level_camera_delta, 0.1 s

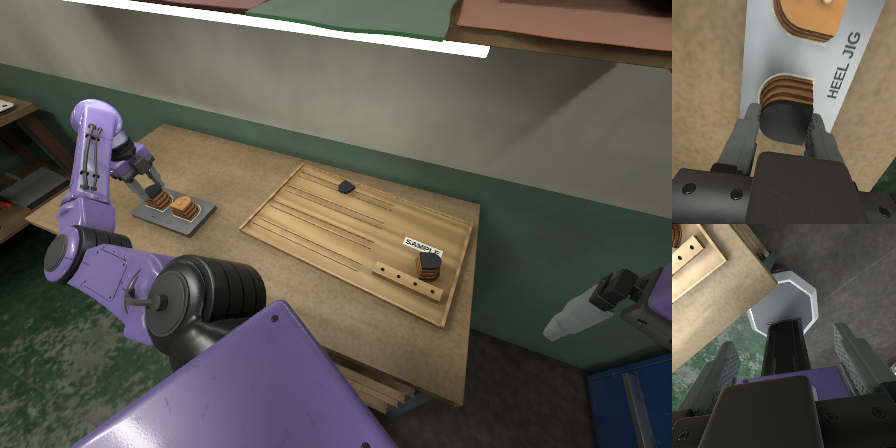R 254 269 51, 0 100 0, 64 0 -77, 94. L -516 526 553, 2 100 4, -36 5 -93, 45. Base. Head 50 51. Camera 597, 0 78 63, 100 0 0

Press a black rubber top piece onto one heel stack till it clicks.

R500500500 L500495499500500500490 B500500500
